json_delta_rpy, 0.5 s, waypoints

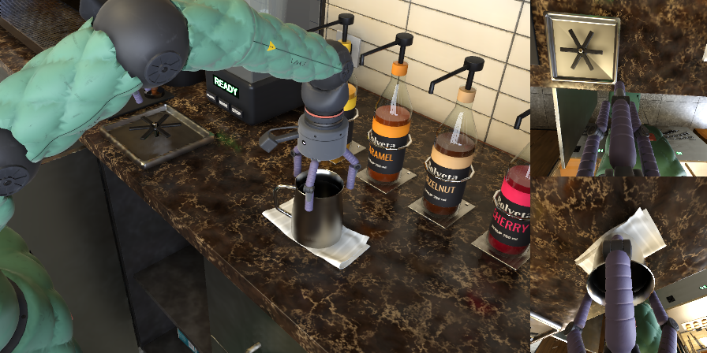R 610 -250 99, 0 0 -100, -3 -100 0, 102. L 474 138 195, 26 0 -96, 51 -85 14, 33. Camera 35 -782 681, 53 62 -58, 76 -65 0

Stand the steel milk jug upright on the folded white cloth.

{"right": {"position": {"x": -30.3, "y": -9.4, "z": 100.7}}, "left": {"position": {"x": 0.0, "y": 0.3, "z": 0.0}, "rotation": {"roll": -0.1, "pitch": 0.0, "yaw": 0.0}}}
